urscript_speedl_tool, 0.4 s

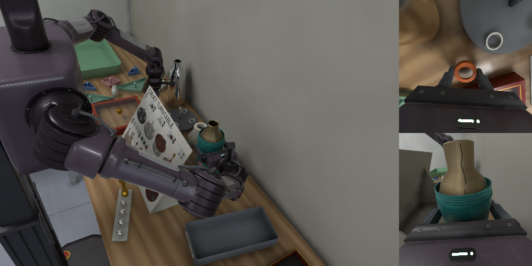R 102 774 849, -38 17 91, 92 0 39, 103. L -160 887 1239, -1 100 0, -3 0 -100, 52. Base. Camera 1697, 5 64 76, 100 -8 0

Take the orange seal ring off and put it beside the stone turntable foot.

speedl(in_tool([0.000, 0.000, 0.000, 0.00, 0.00, 0.00]), a=5) # right
rq_move(39) # right
speedl(in_tool([-0.002, -0.001, 0.036, 0.00, 0.01, 0.03]), a=5) # left
rq_move(78) # left
set_base([0.000, 0.000, 0.000])
